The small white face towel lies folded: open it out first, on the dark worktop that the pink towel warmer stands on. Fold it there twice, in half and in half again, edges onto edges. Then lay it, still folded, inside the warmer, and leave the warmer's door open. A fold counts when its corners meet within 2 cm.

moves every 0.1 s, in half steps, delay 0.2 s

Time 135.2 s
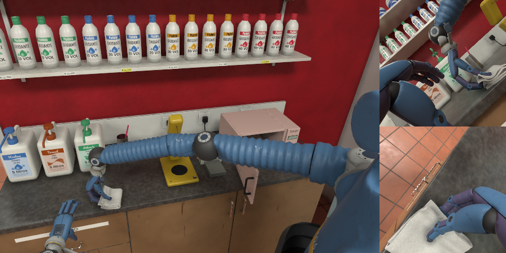C530 R411733489544590506411544488016t515527645i523557642m506558642r489554638e526643471 L393722445495565576504576436116t515527639i523389642m506389642r490388637e485714310

Rt500501500
Rt500505500i500498500m500498500
Rt500509500i500496499m500497499
Rt500511500i499495499
Rm500497499r500499500
Ri499495498
R509498499t501510499
Rr500499500
Ri500496499
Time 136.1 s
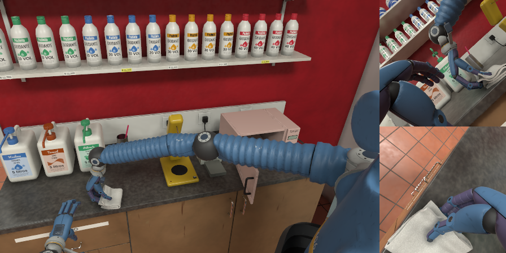C530 R412733489544590506411544489012t515529645i522555641m506556642r489553638e526642472 L393722445495565576504576436116t515527639i523389642m506389642r490388637e485714310

R509498499t501511500i500495499m500497499r500498500
hold
Rm500496499
hold
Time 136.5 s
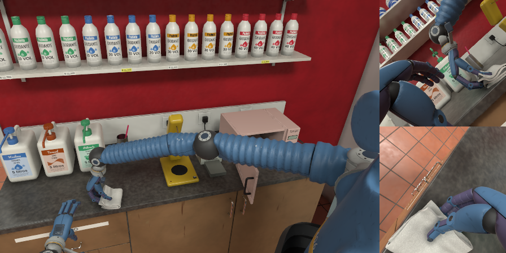C530 R412733489544590506411544488011t515529644i523555642m506556642r489552638e527642472 L393722445496565576504576436116t515527639i523389642m506389642r490388637e485714310

hold
R508492501499500502500
R510486502500500506500i499495498
R514476503498500512500
R516466502498500516500
R522458504498500523500e546458574
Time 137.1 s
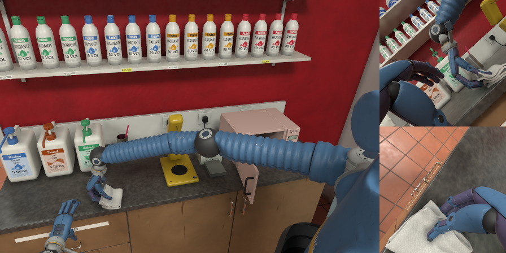C530 R412732489541591506410542488011t515530644i523555642m506555642r489551638e531638480 L393722445496565576504576436116t515527639i523389642m506389642r490388637e485714310

R525450503495500528500e557452580
R531448503494500532500
R532450502494500532500
R525460503496500526500
